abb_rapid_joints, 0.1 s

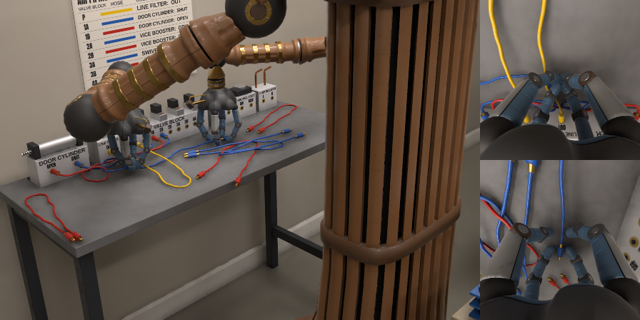R joints 38 57 -92 94 57 -91 107, 662 -110 18, 0 0 -100, 63 -77 0, 42, tips 0 -31 179, 30 0 179, -1 31 179, -31 0 179. L joints 52 59 -93 98 59 -91 2, 665 241 33, 0 0 -100, -71 70 0, 2, tips 0 12 178, 12 -1 179, -3 -9 178, -11 2 180. Torso joints 385. Base. Camera -836 1109 766, 69 -60 -40, -67 -74 -4
T_ROB_R: MoveAbsJ [37.7,57.1,-91.5,94.3,57.0,-90.8,107.3], vmax, fine, tool0;
T_ROB_R: g_MoveTo 42.1;
T_ROB_R: Set_thumb [0.0,-30.5,178.9];
T_ROB_R: Set_index [30.2,-0.2,179.0];
T_ROB_R: Set_middle [-0.6,31.1,179.0];
T_ROB_R: Set_ring [-30.9,-0.4,179.1];
T_ROB_L: MoveAbsJ [51.7,59.2,-93.3,97.8,58.7,-90.9,2.2], vmax, fine, tool0;
T_ROB_L: g_MoveTo 1.6;
T_ROB_L: Set_thumb [0.0,12.4,178.3];
T_ROB_L: Set_index [12.0,-1.0,178.6];
T_ROB_L: Set_middle [-3.1,-8.8,178.2];
T_ROB_L: Set_ring [-11.1,2.0,179.7];
Set_torso [384.8];
Set_base [0.0,0.0,0.0];

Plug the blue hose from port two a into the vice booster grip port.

T_ROB_R: MoveAbsJ [37.9,57.1,-91.6,93.8,57.0,-90.6,108.4], vmax, fine, tool0;
T_ROB_R: g_MoveTo 43.4;
T_ROB_R: Set_thumb [0.0,-30.6,178.8];
T_ROB_R: Set_index [30.4,-0.2,179.0];
T_ROB_R: Set_middle [-1.2,32.4,179.4];
T_ROB_R: Set_ring [-33.6,1.0,180.3];
T_ROB_L: MoveAbsJ [51.6,59.3,-93.3,97.8,58.8,-91.0,2.1], vmax, fine, tool0;
T_ROB_L: g_MoveTo 0.0;
T_ROB_L: Set_thumb [0.0,-14.7,159.0];
T_ROB_L: Set_index [-27.5,0.0,147.5];
T_ROB_L: Set_middle [-0.1,28.7,146.9];
T_ROB_L: Set_ring [31.0,-0.2,146.3];
Set_torso [383.3];
Set_base [0.0,-0.1,0.0];
